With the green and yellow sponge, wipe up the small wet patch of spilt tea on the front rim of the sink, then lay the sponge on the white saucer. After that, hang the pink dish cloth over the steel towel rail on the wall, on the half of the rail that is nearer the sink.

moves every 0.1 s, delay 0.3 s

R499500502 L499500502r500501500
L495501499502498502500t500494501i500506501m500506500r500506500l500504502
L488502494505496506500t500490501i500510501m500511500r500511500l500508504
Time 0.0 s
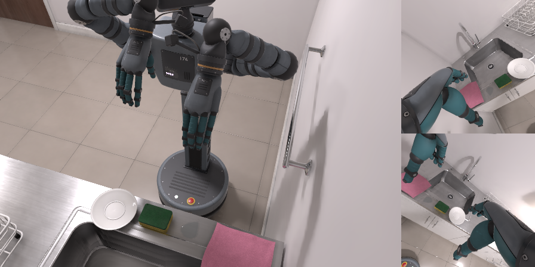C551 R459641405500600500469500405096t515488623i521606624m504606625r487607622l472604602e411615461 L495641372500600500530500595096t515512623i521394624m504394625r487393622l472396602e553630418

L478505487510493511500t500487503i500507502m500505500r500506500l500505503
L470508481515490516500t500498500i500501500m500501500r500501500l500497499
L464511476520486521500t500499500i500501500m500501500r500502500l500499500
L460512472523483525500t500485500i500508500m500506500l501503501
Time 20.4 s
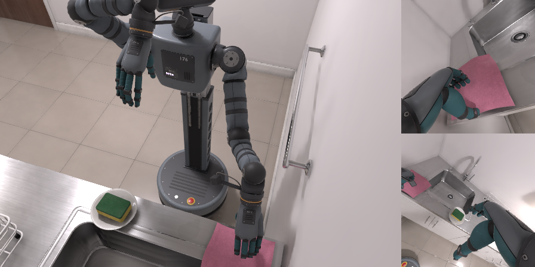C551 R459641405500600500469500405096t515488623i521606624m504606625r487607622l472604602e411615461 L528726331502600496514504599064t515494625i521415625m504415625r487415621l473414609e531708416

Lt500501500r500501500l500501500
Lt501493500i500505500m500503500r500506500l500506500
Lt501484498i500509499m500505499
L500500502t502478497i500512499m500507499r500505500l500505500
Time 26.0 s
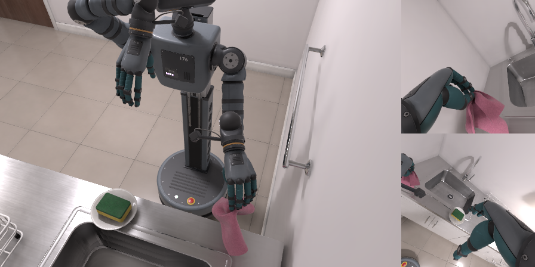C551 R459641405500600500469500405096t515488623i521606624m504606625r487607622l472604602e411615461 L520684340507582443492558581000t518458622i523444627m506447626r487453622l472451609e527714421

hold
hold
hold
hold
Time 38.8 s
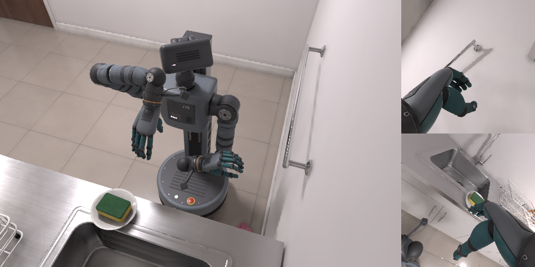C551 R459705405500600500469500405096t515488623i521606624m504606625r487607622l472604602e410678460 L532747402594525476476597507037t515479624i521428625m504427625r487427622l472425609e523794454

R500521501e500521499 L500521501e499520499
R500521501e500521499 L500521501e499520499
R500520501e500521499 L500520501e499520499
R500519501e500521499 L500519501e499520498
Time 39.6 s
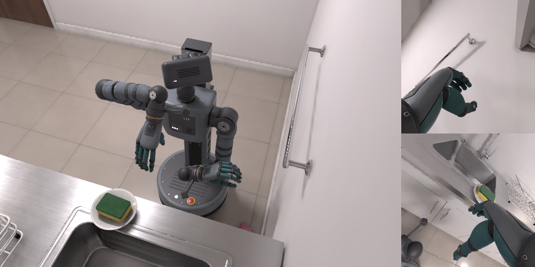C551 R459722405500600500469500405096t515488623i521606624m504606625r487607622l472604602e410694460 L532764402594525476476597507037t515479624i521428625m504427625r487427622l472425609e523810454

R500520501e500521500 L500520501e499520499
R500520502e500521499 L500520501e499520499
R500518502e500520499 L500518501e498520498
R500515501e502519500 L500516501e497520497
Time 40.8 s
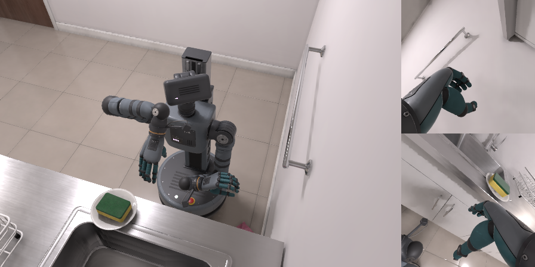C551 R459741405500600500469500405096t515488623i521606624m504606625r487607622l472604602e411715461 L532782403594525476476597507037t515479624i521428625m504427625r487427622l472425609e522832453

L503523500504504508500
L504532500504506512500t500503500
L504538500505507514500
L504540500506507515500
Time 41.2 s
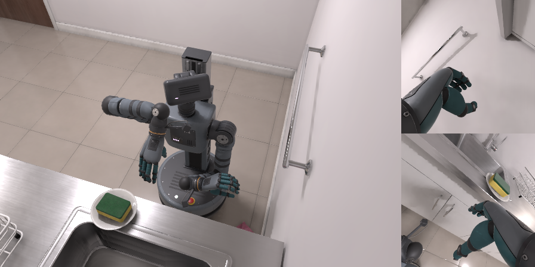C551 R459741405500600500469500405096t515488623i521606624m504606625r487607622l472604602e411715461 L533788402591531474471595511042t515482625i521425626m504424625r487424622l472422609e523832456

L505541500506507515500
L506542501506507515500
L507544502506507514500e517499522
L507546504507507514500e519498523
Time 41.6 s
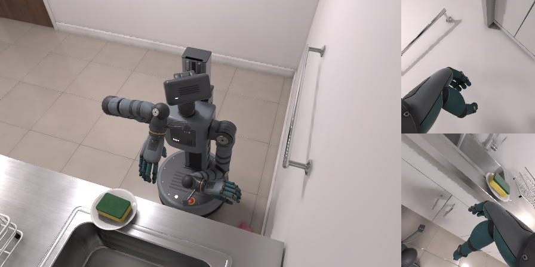C551 R459741405500600500469500405096t515488623i521606624m504606625r487607622l472604602e411715461 L534806402579552468453585522044t515483624i521424625m504423625r487423622l472422609e526833465

L508547506507507514500e519496525
L508548507507506514500e519495526
L509548508507506512500e519493524
L510548509508505511500e519491523
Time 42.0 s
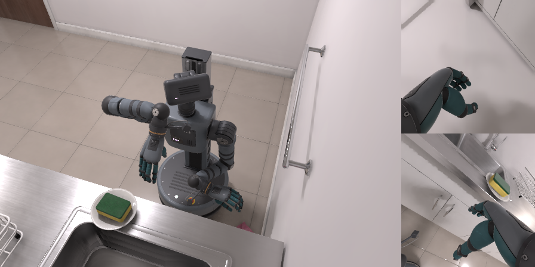C551 R459741405500600500469500405096t515488623i521606624m504606625r487607622l472604602e411715461 L537824403565569467440573535044t515483624i521424625m504423625r487423622l472422609e532833473

L510547510508505511500e519490521
L510547511507505511500e519490519
L510547512507505510500e518490516
L510547511508505510500e517489512
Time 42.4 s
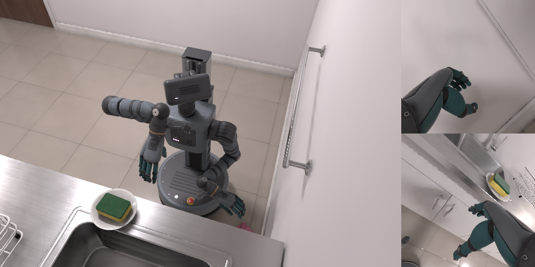C551 R459741405500600500469500405096t515488623i521606624m504606625r487607622l472604602e411715460 L541849407546584471431554549044t515483624i521424625m504423625r487423622l472422609e542829486

L511547511508505510500e516490509
L511547511507505510500e515491506
L510547512507505510500e514492503
L510547512508504510500e513494499
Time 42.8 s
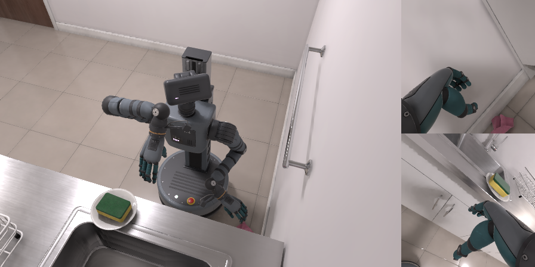C551 R459741405500600500469500405096t515488623i521606624m504606625r487607622l472604602e411715460 L544868411532592478429539558044t515483624i521424625m504423625r487423622l472422609e548825491

L510547511508504510500
L510542509506504509500
L509536509505504507500
L505524506504503505500
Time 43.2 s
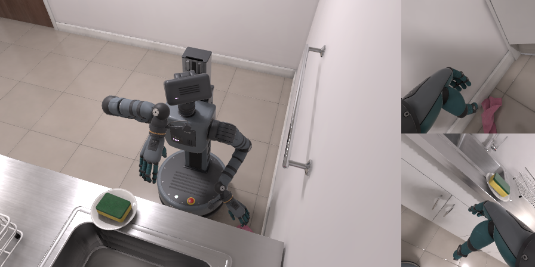C551 R459741405500600500469500405096t515488623i521606624m504606625r487607622l472604602e411715460 L548889416516598487428521566044t515483624i521424625m504423625r487423622l472422609e555822493

L503513503
L501505501501501501500
L500501501
hold
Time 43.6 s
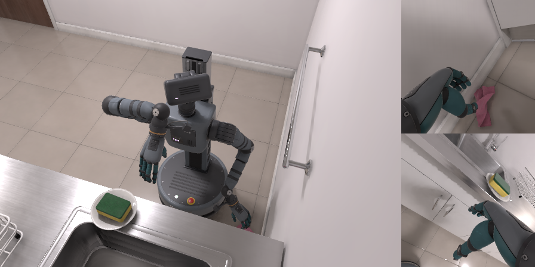C551 R459741405500600500469500405096t515488623i521606624m504606625r487607622l472604602e411715460 L551903420506600494430509571044t515483624i521424625m504423625r487423622l472422609e557821491

hold
hold
hold
L499499500
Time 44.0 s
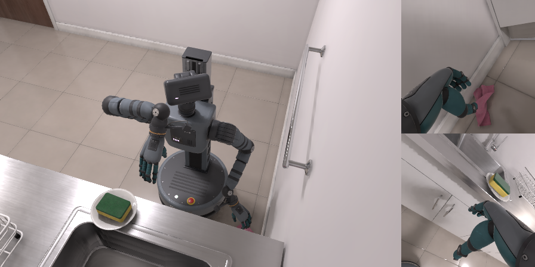C551 R459741405500600500469500405096t515488623i521606624m504606625r487607622l472604602e411715460 L551904420505600494431508572044t515483624i521424625m504423625r487423622l472422609e558821490

hold
hold
hold
L501499498500496500500t500494500i500505500m500505500r500506500l500505500
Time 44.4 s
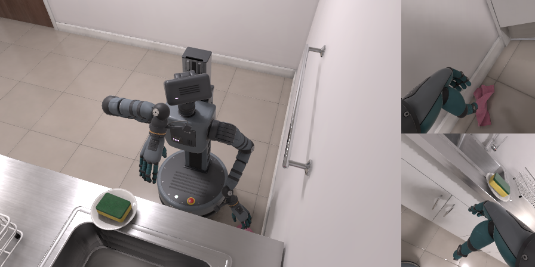C551 R459741405500600500469500405096t515488623i521606624m504606625r487607622l472604602e411715460 L551904420506600494431508572044t515483624i521424625m504423625r487423622l472422609e558821490

L503499496500491500500
L504498493501487500500i500505500
L505498491501484500500t500496499m500501500l500502500e488510488
L506498491501482500500t500491498i500505499m500502500e487510485
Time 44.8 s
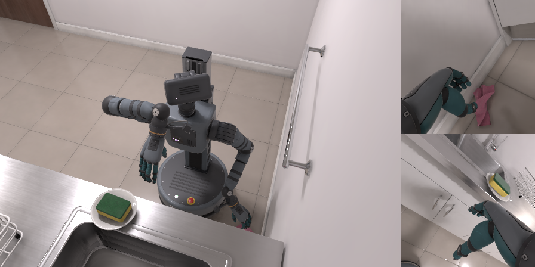C551 R459741405500600500469500405096t515488623i521606624m504606625r487607622l472604602e411715460 L551904419506600495428508568039t515480625i521426626m504426625r487426622l472424609e557822490

L506498491501482499500t500499500i500501500m500500501
L506498491501482500500t500503501i500499500m500501500
L506497491501481500500
L506497491501481500500i500499500
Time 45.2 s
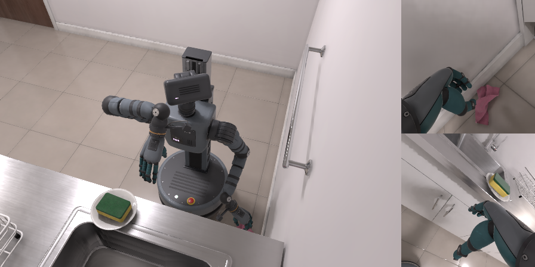C551 R459741405500600500469500405096t515488623i521606624m504606625r487607622l472604602e411715460 L554903415507600498411507546027t515472623i521432625m504429625r487429622l472427609e550827484

L506498491501482500500
L506498491501482499500
L505498491501482499500e493504474
L506497491501482500500e500501472
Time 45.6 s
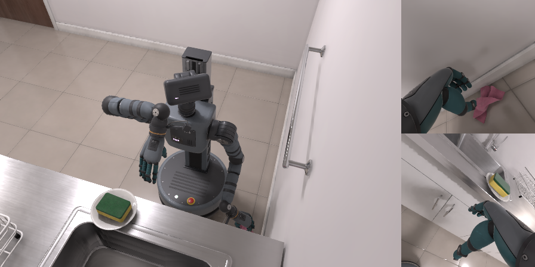C551 R459741405500600500469500405096t515488623i521606624m504606625r487607622l472604602e411715460 L557902411506600502402506519032t515476625i521430625m504429625r487429622l472427609e543830476

L507497490501482500500e497501472
L506497491501482500500
L506498491501482500500
L506498491501482500500
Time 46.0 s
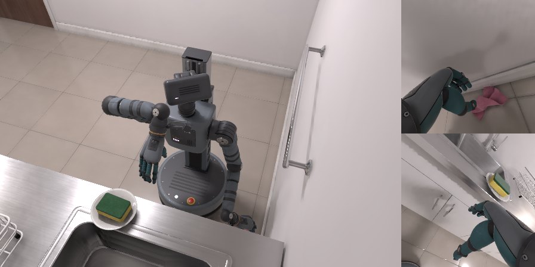C551 R459741405500600500469500405096t515488623i521606624m504606625r487607622l472604602e411715460 L560902407506600505401506491032t515476625i521430625m504429625r487429622l472427609e541832465

L506497491501482500500
L506497492501483500500
L506498493501486500500
L504498495501491500500
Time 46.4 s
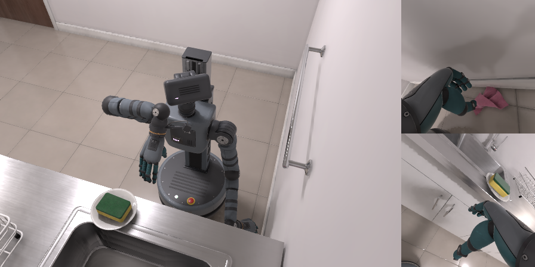C551 R459741405500600500469500405096t515488623i521606624m504606625r487607622l472604602e411715461 L562901403504600508407506464032t515476625i521430625m504429625r487429622l472427609e537831453

L502498497500495500500
hold
hold
hold
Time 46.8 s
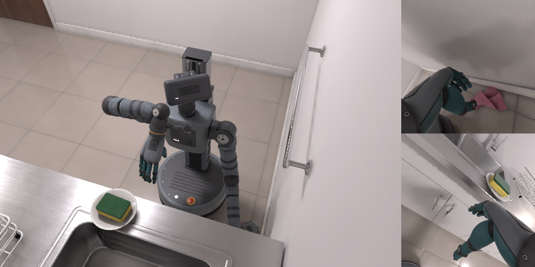C551 R459741405500600500469500405096t515488623i521606624m504606625r487607622l472604602e411715461 L564900401502599510414507450032t515476625i521430625m504429625r487429622l472427609e536829445

R500501501 L500501500
R500505501e500505500 L500505500e497505497
R499511501e500512500 L500510500e497512498
R499517501e500518499 L499516501e499518499
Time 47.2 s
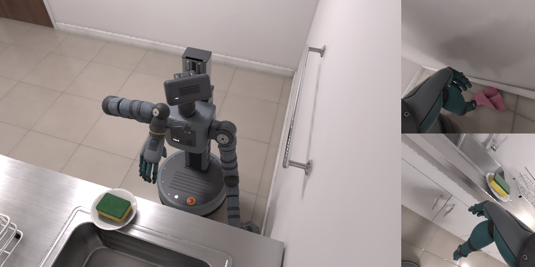C551 R459741405500600500469500405096t515488623i521606624m504606625r487607622l472604602e411715461 L564900401502600510414506450032t515476625i521430625m504429625r487429622l472427609e536829445

R499521501e499521499 L500521501e499519498
R499524501e498522499 L500525501e499519496
R499524501e498522499 L499523500e499519496
R500521501e500521499 L500520500e500519497
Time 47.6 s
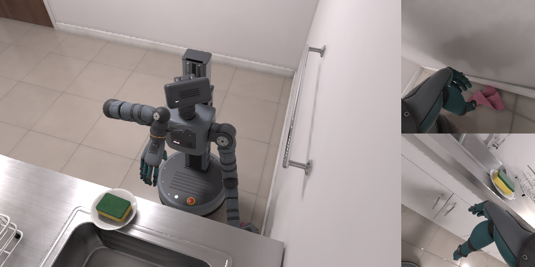C551 R459747405500600500469500405096t515488623i521606624m504606625r487607622l472604602e411719461 L564906400502600510414507450032t515476625i521430625m504429625r487429622l472427609e535833445

R500518501e501520499 L500517500e500519499
R500518501e500520499 L500518500e500519499
R499518501e500520500 L500518501e500519499
R499519501e500520500 L500519500e500519498
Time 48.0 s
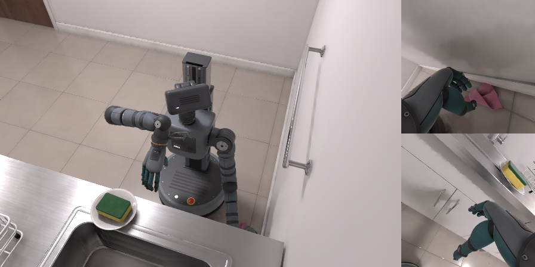C551 R459758405500600500469500405096t515488623i521606624m504606625r487607622l472604602e410731460 L564918400502600510414507450032t515476625i521430625m504429625r487429622l472427609e535844444

R499518501e500520500 L500518500e500519499
R500519501e500520499 L500518500e500519499
R500518502e500520500 L500517501e500519499
R500518502e500520500 L500518501e500519499
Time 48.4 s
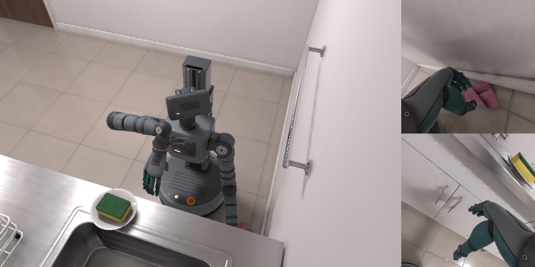C551 R459766405500600500469500405096t515488623i521606624m504606625r487607622l472604602e410737460 L564925400502600510414507450032t515476625i521430625m504429625r487429622l472427609e535850444

R499519501e500520500 L499519501e499519498
R499519501e500520500 L499518500e500519498
R499519501e500520499 L500518500e500519498
R500518501e500520499 L501517500e500519499
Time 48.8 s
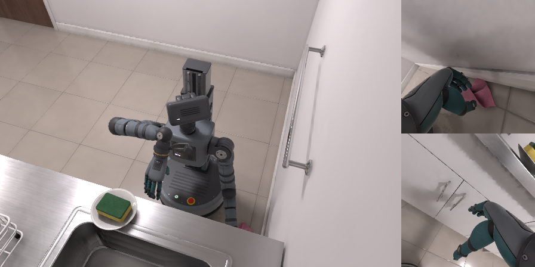C551 R459774405500600500469500405096t515488623i521606624m504606625r487607622l472604602e410746460 L564934401502599510414507450032t515476625i521430625m504429625r487429622l472427609e535858444

R500517501e501519500 L500516500e500519500
R499514501e502518500 L500513501e501520501
R499508501e502513500 L500508501e501515502
Re502506500 Le500507500
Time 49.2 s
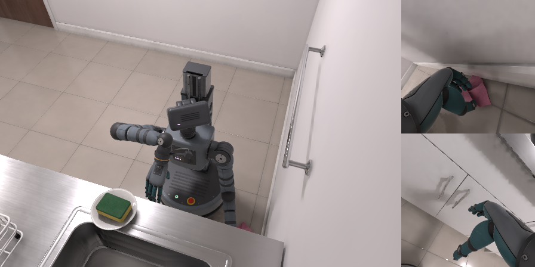C551 R459784405500600500469500405096t515488623i521606624m504606625r487607622l472604602e410756460 L564943400502600510414506450032t515476625i521430625m504429625r487429622l472427609e535869444

hold
hold
hold
L503511499497504499500
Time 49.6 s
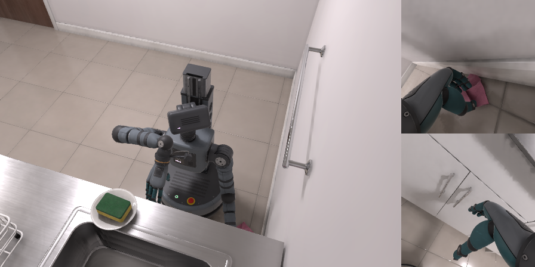C551 R459785405500600500469500405096t515488623i521606624m504606625r487607622l472604602e411759461 L564945401502600510414507450032t515476625i521430625m504429625r487429622l472427609e535873445

L506522498495508498500
L506524498495508498500
L505522498496506499500
L504518499
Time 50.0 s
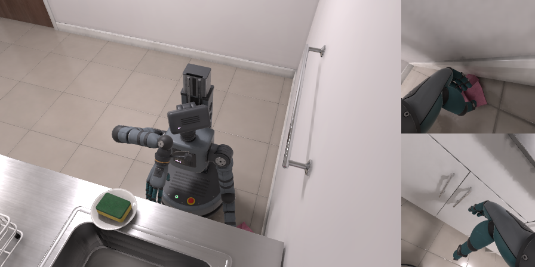C551 R459786405500600500469500405096t515488623i521606624m504606625r487607622l472604602e411759461 L565948400503600507412506453032t515476625i521430625m504429625r487429622l472427609e535873445

L502513500499501500500
L501507499
L500503501
hold
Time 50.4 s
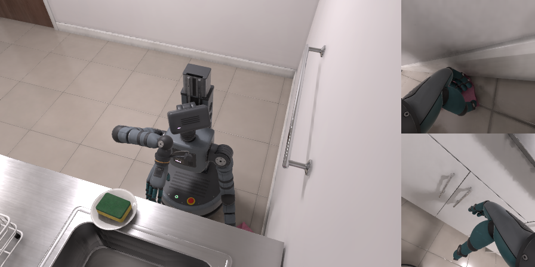C551 R459786405500600500469500405096t515488623i521606624m504606625r487607622l472604602e411759461 L567958399505600502409505460032t514476624i521430625m504429625r487429622l472427609e535872442

Lt503501500
Lt503497500i500502500m500502500r500503500l500503500
L499502502t502495500i500505500m500504500r500506500l500505500
L499501502t502496500m500504500l500505500
